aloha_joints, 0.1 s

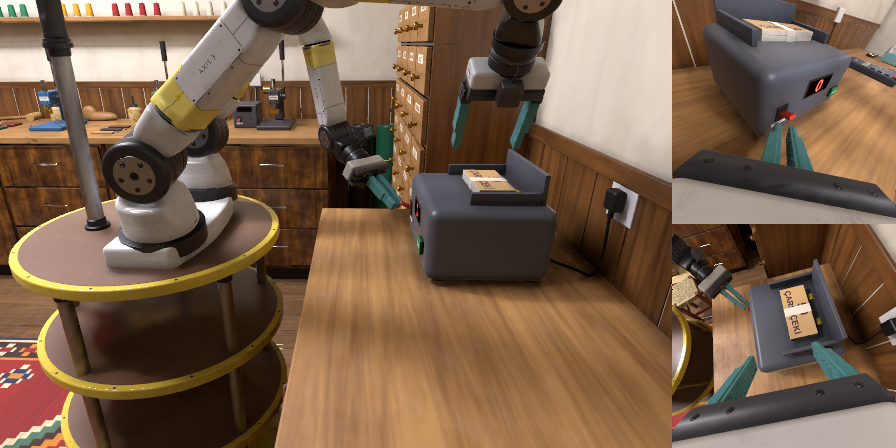R joints -1 40 -23 56 35 93 -108, 699 -181 285, 0 50 -86, 100 -1 0, 90. L joints 2 31 -16 136 109 55 -168, 570 79 78, 57 -65 -50, -75 -66 0, 10. Camera 471 -956 439, -4 93 -38, 100 4 -1
[0.036, 0.544, -0.276, 2.375, 1.910, 0.958, -2.939, 0.09, -0.016, 0.693, -0.410, 0.970, 0.608, 1.632, -1.880, 0.82]

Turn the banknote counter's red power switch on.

[0.095, 0.497, -0.315, 2.418, 1.810, 0.995, -2.927, 0.36, -0.016, 0.694, -0.409, 0.969, 0.608, 1.632, -1.879, 0.82]
